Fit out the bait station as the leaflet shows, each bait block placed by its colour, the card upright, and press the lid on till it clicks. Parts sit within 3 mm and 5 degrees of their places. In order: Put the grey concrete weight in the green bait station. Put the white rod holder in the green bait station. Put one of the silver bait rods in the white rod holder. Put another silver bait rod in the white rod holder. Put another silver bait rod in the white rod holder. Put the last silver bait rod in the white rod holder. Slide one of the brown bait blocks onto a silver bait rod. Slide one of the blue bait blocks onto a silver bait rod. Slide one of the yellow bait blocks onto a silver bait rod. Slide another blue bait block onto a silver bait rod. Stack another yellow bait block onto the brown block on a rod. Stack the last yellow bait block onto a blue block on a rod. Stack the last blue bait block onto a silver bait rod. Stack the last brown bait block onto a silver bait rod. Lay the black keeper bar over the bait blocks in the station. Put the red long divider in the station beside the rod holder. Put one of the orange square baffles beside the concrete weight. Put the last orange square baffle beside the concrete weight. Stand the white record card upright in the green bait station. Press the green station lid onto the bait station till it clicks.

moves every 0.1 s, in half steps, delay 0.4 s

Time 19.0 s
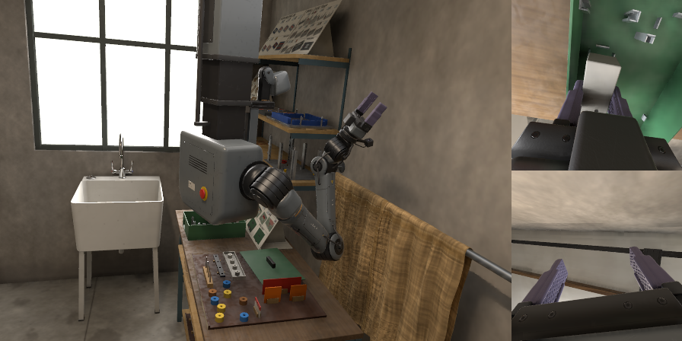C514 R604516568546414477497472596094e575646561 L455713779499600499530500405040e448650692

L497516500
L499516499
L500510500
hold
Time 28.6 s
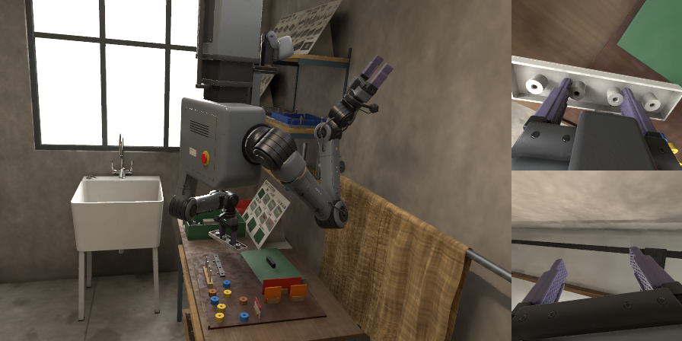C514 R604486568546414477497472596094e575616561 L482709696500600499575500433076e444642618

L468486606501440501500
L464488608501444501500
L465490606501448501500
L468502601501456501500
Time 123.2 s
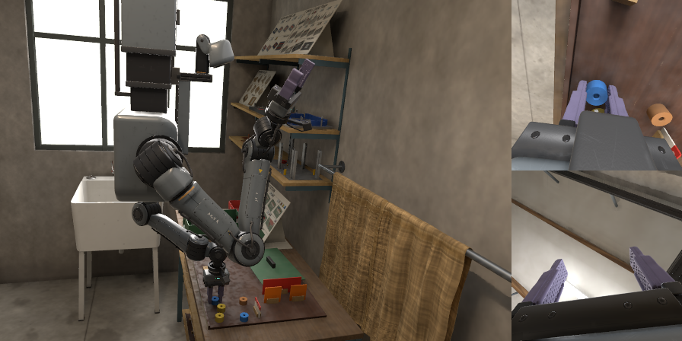C514 R532496502533414460536472589094e502626506 L478727588500600499595500530031e401652622

L493470592
L492484600
L495490606
L496490610
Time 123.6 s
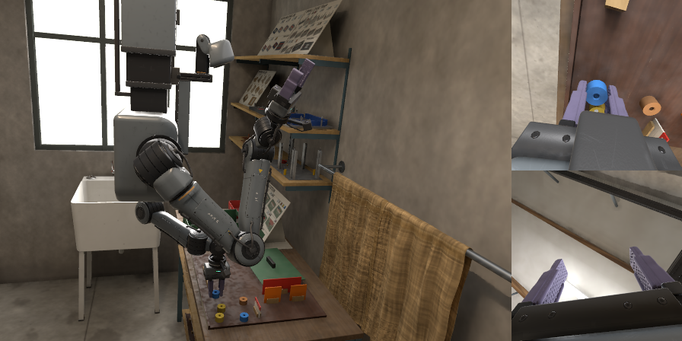C514 R532496502533414460536472589094e502626506 L478718593501600499595500530031e400651632

L493490607
L491492604
L492492603
L494492604
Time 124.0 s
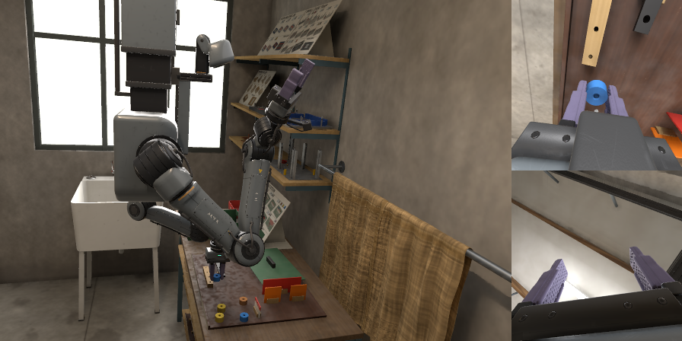C514 R532496502533414460536472589094e502626506 L477714616500600498595500530031e391649628

L494490604
L494490604
L496490605
L498490606
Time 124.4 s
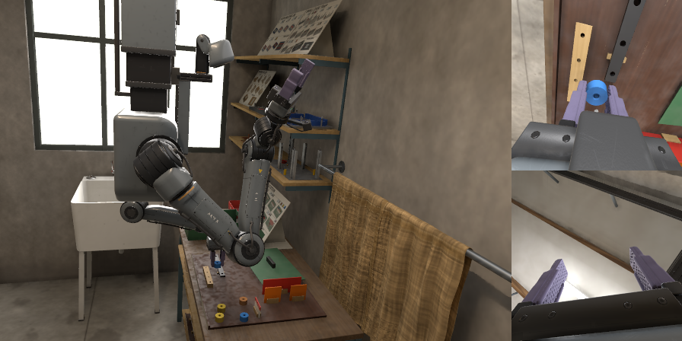C514 R532496502533414460536472589094e502626506 L475712639500600498595500530031e390649619

L496490607
L495490606
L495490606
L496490607
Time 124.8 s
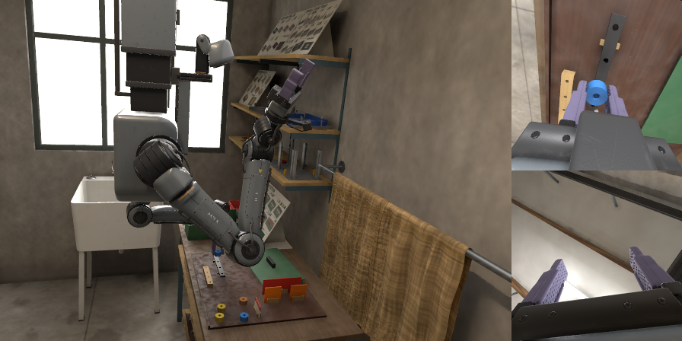C514 R532496502533414460536472589094e502626506 L474710659500600499595500530031e397650616

L495492606
L494492604
L494490604
L496488605
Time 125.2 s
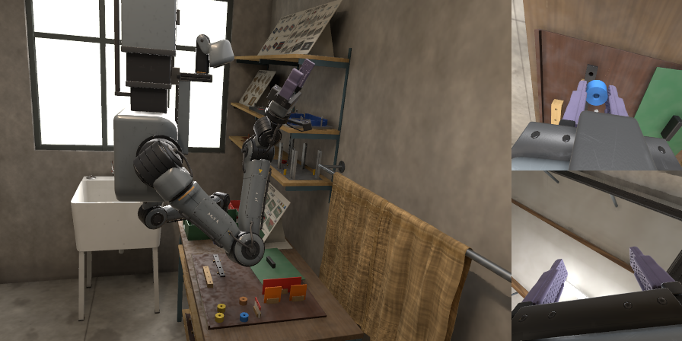C514 R532496502533414460536472589094e502626506 L473708683500600498595500530031e409653621

L495488606
L493490607
L493492607
L495492606
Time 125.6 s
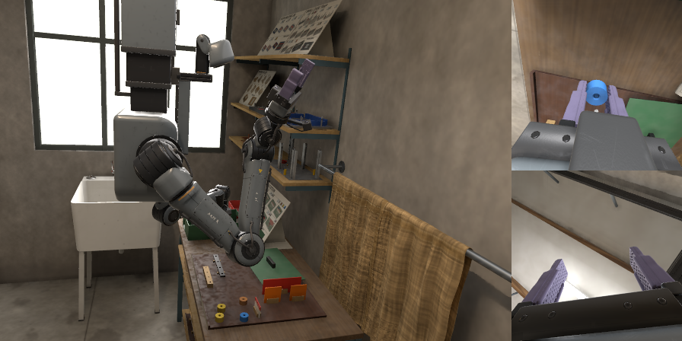C514 R532496502533414460536472589094e502626506 L471706709500600498595500530031e423652636

L495494606
L494496602
L494506576
L496516545
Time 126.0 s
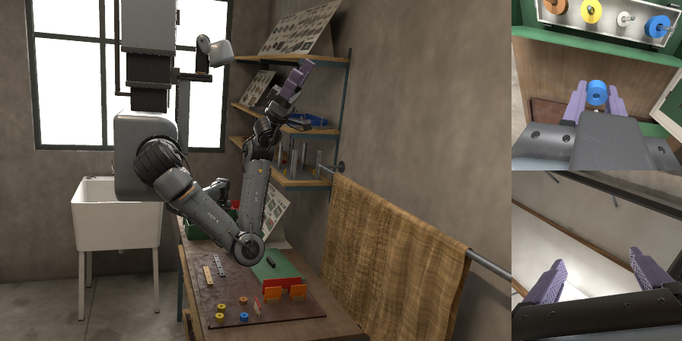C514 R532496502533414460536472589094e502626506 L470704733500600498595500530031e433646654

L498516518
hold
hold
hold
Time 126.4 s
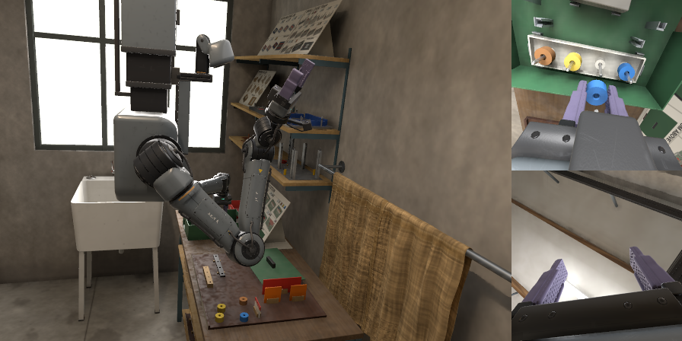C514 R532496502533414460536472589094e502626506 L469704752500600498595500530031e438637669

hold
hold
L500508500
L501516499
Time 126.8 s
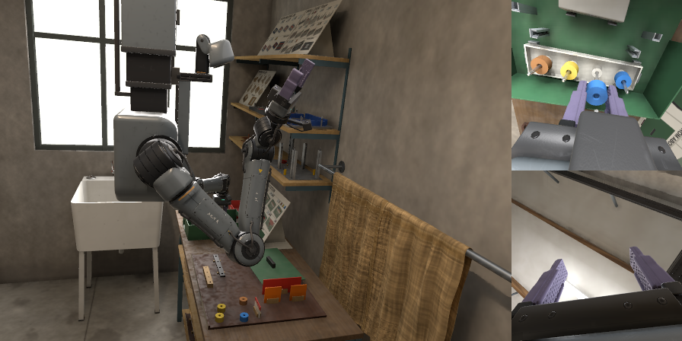C514 R532496502533414460536472589094e502626506 L469706754500600499595500530031e439636669

L501518499
L501516499
L500516500
L500516500
hold
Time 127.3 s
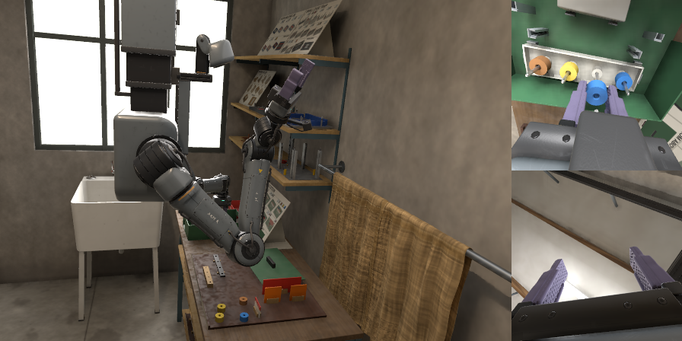C514 R532496502533414460536472589094e502626506 L469708753500600499595500530031e439636670

L500502500
hold
hold
L500514500
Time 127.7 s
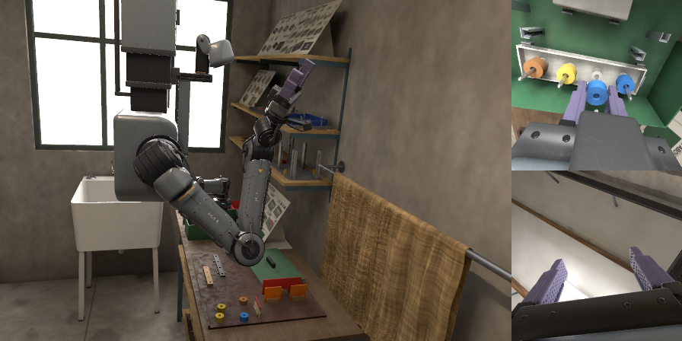C514 R532496502533414460536472589094e502626506 L469712753500600499595500530031e440635670

L501528499
L501540499
L500544500
L500538500
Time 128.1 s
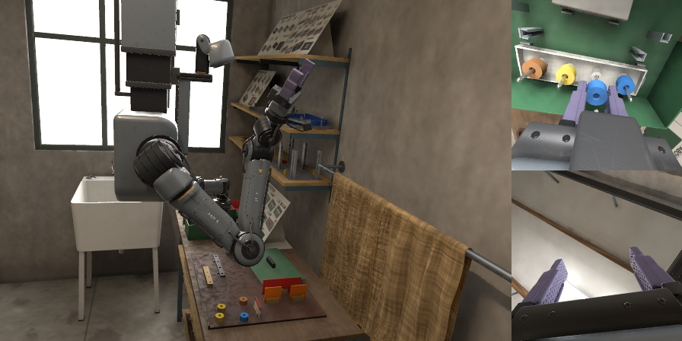C514 R532496502533414460536472589094e502626506 L469713753500600499595500530031e440635670

L501526499501500499514
L501512499501500499509
L500504500500500500500
hold
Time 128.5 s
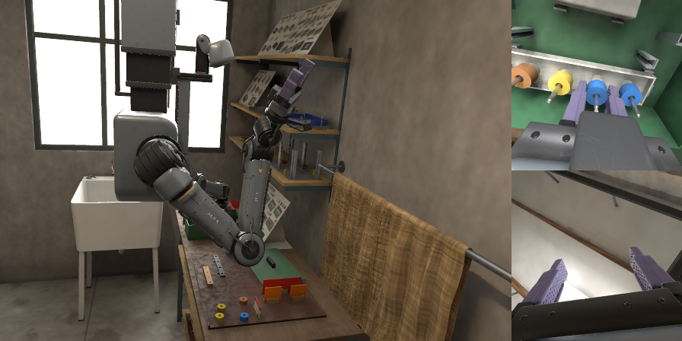C514 R532496502533414460536472589094e502626506 L469721753500600499595500530031e441633673

hold
hold
hold
hold
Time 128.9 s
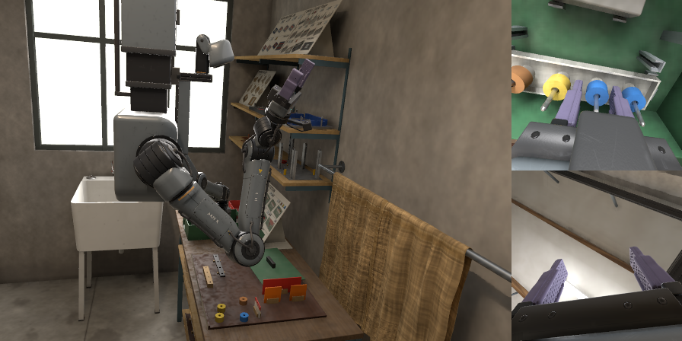C514 R532496502533414460536472589094e502626506 L470723753500600499595500530040e442631674

hold
L500478500
L501452499500500500503
L502428490
L504416475
L503438442500502500500
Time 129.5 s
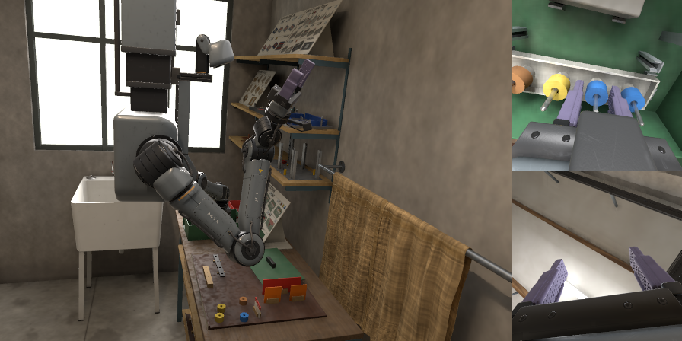C514 R532496502533414460536472589094e502626506 L470723753500600499595500530040e441632673

L506472410
L508496391499502501500
L511504391499504501500
L512506396
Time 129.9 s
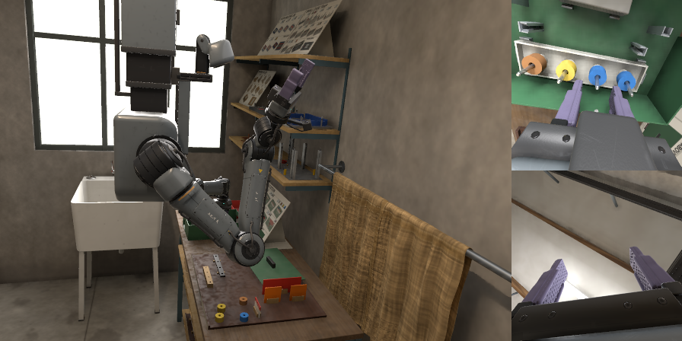C514 R532496502533414460536472589094e502626506 L470707749501600500595499530043e437641662

L511508394497504500500
L508508394497504500500
L506508396500504500500
L506508398500504500500
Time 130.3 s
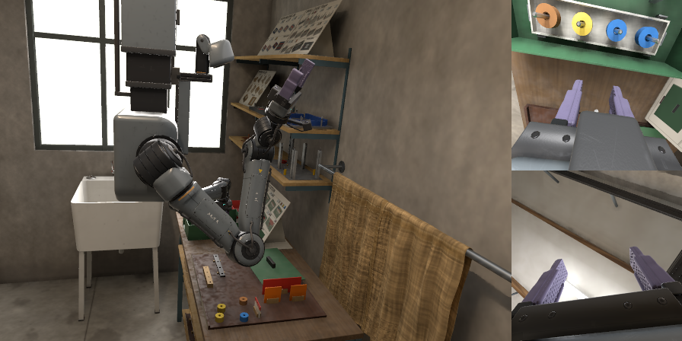C514 R532496502533414460536472589094e502626506 L472705727500600500596500528043e429650644

L508506397499504501500
L506504396499506501500
L505504397499506499500
L506504396499504499500e451494453
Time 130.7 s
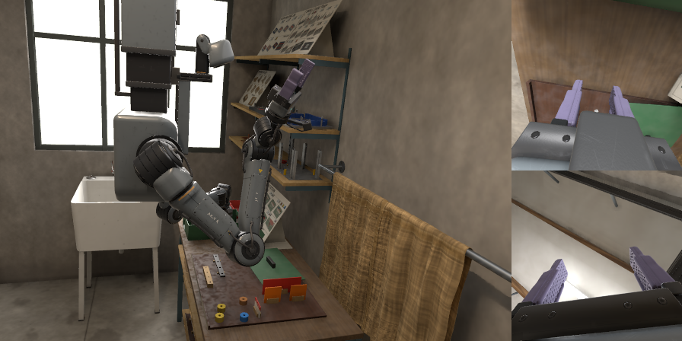C514 R532496502533414460536472589094e502626506 L474707706500600500597500525043e421653633

L509504396500504500500
L511506397500506500500
L509506398497506500500
L509504398497504500500
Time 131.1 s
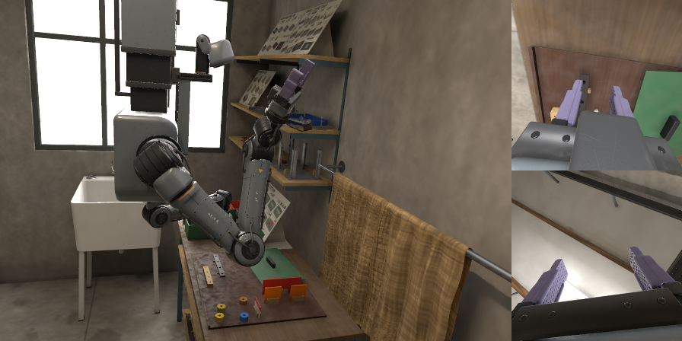C514 R532496502533414460536472589094e502626506 L475708680500600500598500521043e406652620

L511504397500504500500
L508504397500506500500
L508504397499506499500
L511506394499506499500
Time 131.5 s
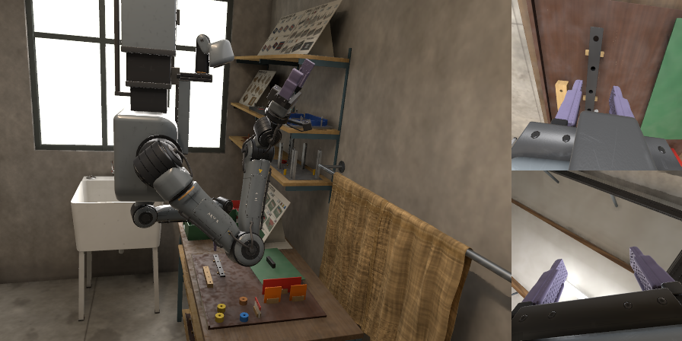C514 R532496502533414460536472589094e502626506 L477709657500600499598500517043e396650619

L512506393
L511506397499504501500
L511504397499506501500
L509504396
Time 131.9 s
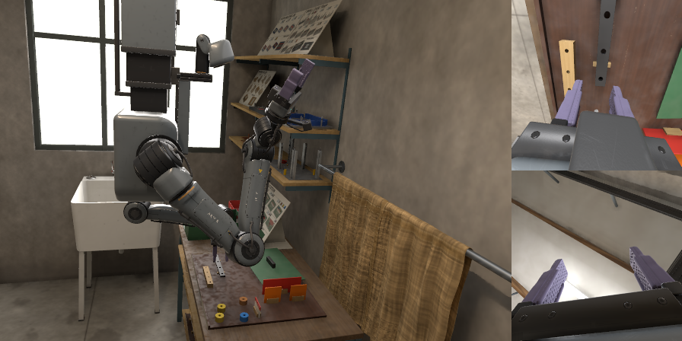C514 R532496502533414460536472589094e502626506 L479710634500600499599500513043e391649626

L509506396499504499500
L511506394499504499500
L514506394500504500500
L515504396500504500500
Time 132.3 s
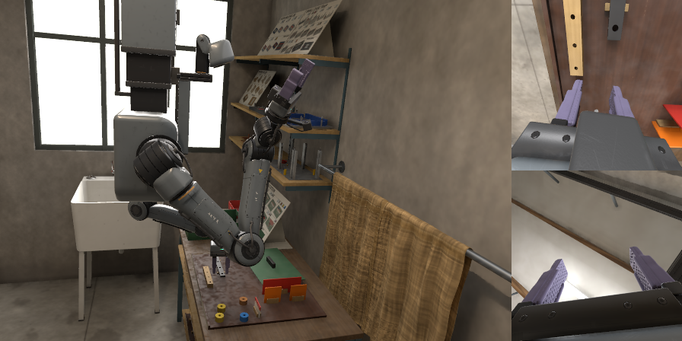C514 R532496502533414460536472589094e502626506 L481711610500600499600500510043e398650634

L512504399497504500500
L509508398497504500500
L508512403
L510516425500502500500
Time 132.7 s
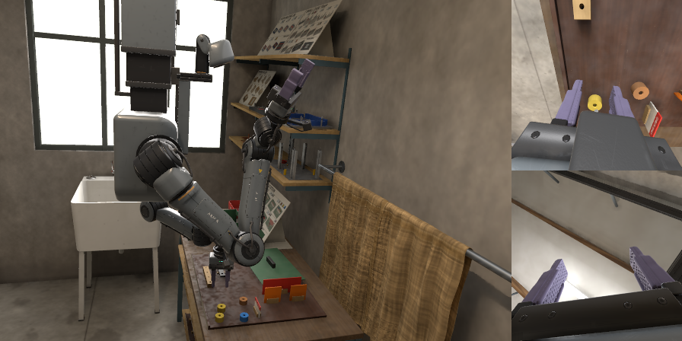C514 R532496502533414460536472589094e502626506 L483713587500600500600500507043e411652633

L507520452
L502514479
hold
hold
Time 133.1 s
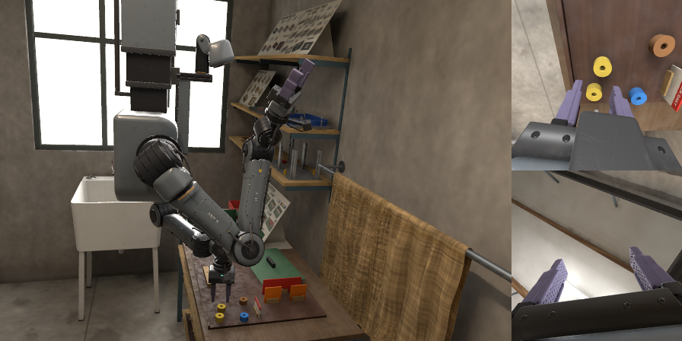C514 R532496502533414460536472589094e502626506 L485715566500600499600500505043e420653622

hold
hold
L499512501
L497524503
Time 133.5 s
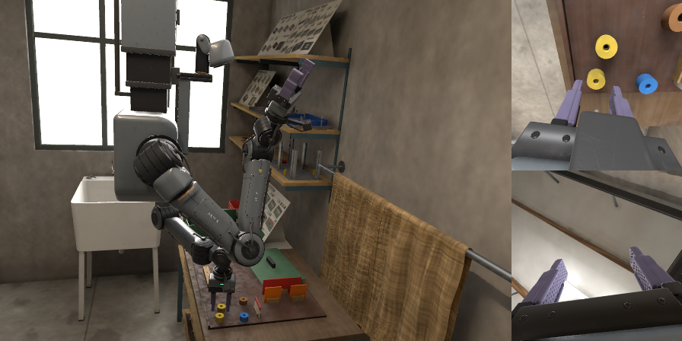C514 R532496502533414460536472589094e502626506 L485717561500600499600500504043e421653619

L497534500
L499540499499500499500
L499534499
L497524500
